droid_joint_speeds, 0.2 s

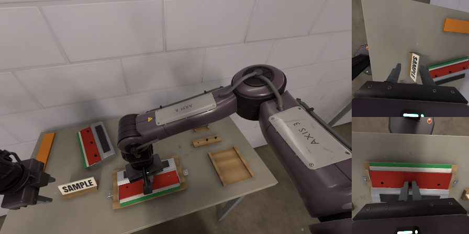R joints 95 0 -110 95 -70 3 -11, 379 67 53, 0 0 -100, -28 96 0, 9. L joints 122 94 -123 131 -84 -9 47, 351 367 124, 16 3 -99, 97 17 16, 50. Torso joints 796. Base. Camera 135 -6 628, 69 -8 -72, -11 -99 0

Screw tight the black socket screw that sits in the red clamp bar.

[0.04, 0.05, 0.06, 0.06, -0.02, 0.02, 2.04, 1.00, 0.05, -0.01, 0.06, 0.02, -0.09, 0.07, 0.03, 0.54, -0.029, 0.000, 0.000, 0.00]
